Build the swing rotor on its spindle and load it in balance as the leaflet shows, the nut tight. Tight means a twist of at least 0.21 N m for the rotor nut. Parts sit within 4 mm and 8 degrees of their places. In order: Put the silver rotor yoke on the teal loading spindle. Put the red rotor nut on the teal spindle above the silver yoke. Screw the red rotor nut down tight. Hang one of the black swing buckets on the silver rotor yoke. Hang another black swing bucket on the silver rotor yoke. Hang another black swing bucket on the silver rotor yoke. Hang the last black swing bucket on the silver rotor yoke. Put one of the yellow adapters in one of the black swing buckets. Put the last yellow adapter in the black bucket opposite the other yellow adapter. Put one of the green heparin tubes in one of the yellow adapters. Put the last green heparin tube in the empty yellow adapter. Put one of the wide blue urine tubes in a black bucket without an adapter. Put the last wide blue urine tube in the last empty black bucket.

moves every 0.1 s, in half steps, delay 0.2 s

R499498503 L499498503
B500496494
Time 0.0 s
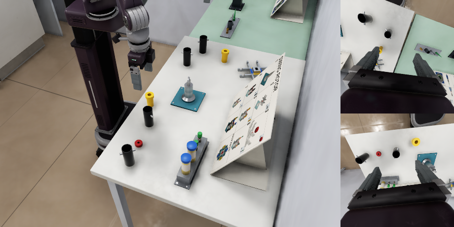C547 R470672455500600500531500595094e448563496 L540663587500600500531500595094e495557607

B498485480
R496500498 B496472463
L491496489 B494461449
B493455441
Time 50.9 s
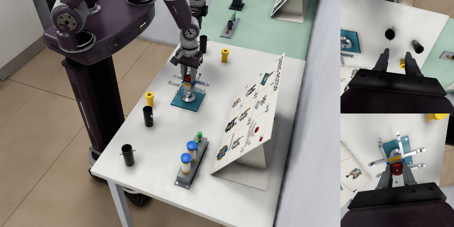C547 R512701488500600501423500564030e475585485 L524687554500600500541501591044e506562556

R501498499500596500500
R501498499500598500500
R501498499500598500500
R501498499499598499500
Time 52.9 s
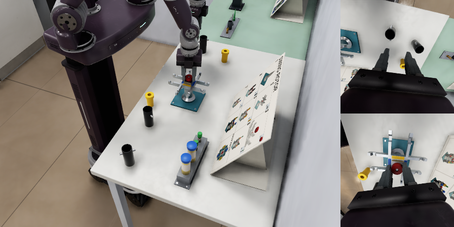C547 R512701487500600500598500480029e475585485 L524687554500600500541500591044e506562556

R499498501500542500500
R500498500500542500500
R500498500500540500500
R500498500500532497500
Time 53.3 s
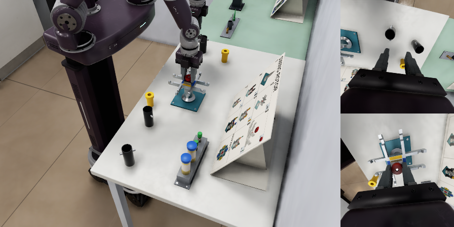C547 R512701487500600500587501451029e475585485 L524687554500600500541500591044e506562556

R499498499500488500500
hold
hold
hold
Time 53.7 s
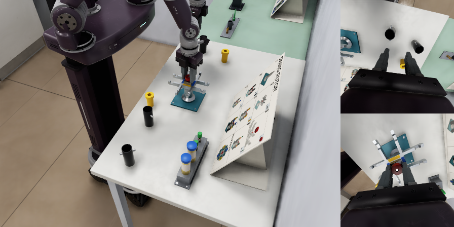C547 R512701488499600500583501445029e475585485 L524687554500600500541501591044e506562556

hold
R499498499500502497500
R499498499500506497500
R499498499500508497500
R499498499500508500500
hold
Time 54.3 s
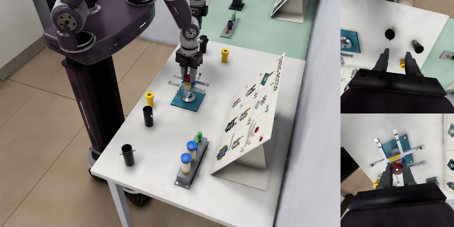C547 R512701488500600500582500443029e475585485 L524687554500600500541501591044e506562556

hold
hold
R499498499500502500514
R499498499500502500513
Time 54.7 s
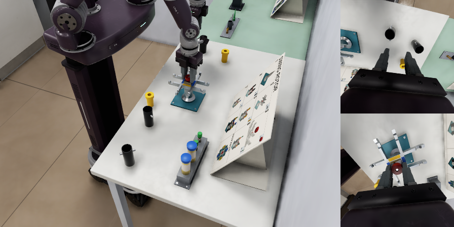C547 R512701487500600500581500442029e475585485 L524687554500600500541501591044e506562556

R496498499
hold
R497496500
R497494500
R497488500
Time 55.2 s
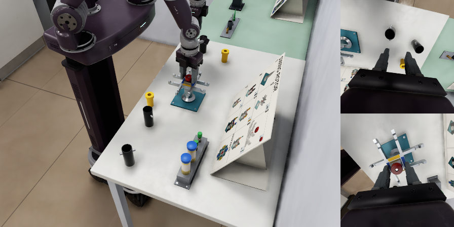C547 R512701487500600500581501441042e475584485 L524687554500600500541501591044e506562556

R497476500
R487464491499496499516
R469458477500492500500
R447466457500486500500
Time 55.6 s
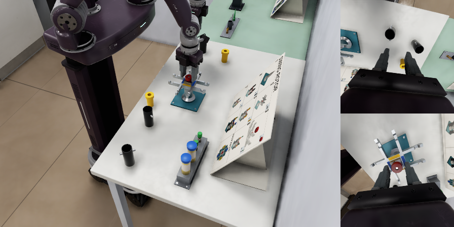C547 R512697487500600500581500441042e472581485 L524687554500600500541501591044e506562556

R425484437500478500500
R413504426500474500500
R410518424499474501500
R410526427499474501500
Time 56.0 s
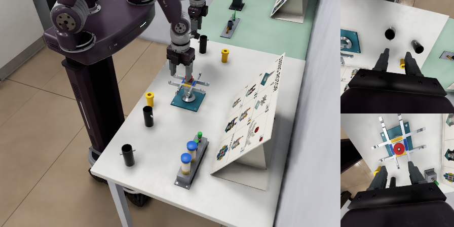C547 R500692476501600500588499452058e464573477 L524687554500600500541501591044e506562556

R409526428499474501500
R415528433499476501500
R429530444499480501500
R448530459499486501500
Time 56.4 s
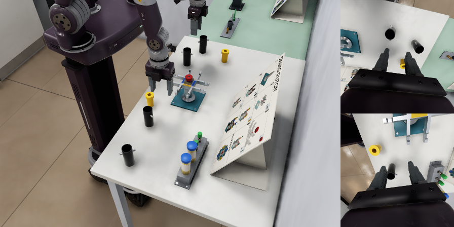C547 R481697460501600501596499470058e459574465 L524687554500600500541501591044e506562556

R469526477
R485518492
R493508499497498500500
hold
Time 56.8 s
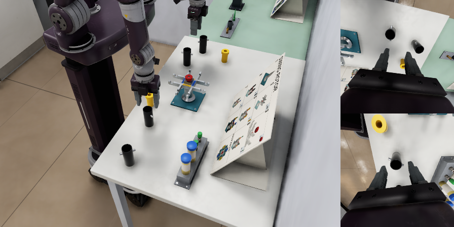C547 R472703453500600501598500478058e459578459 L524687554500600500541500591044e506562556

R497498500500500500500
hold
hold
hold
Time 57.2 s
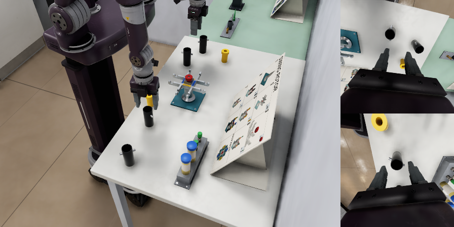C547 R471704453500600500598500479058e459578459 L524687554500600500541500591044e506562556

R497506500
R497516500
R497520500
R497522500
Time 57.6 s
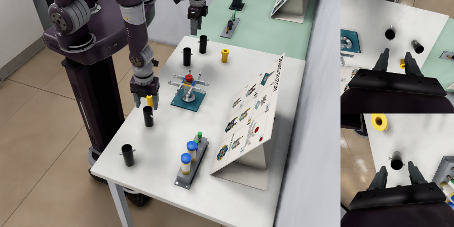C547 R471705453500600500598500479058e460580458 L524687554500600500541500591044e506562556

R497520500
R497516500
R499510501
R499506501500500500471
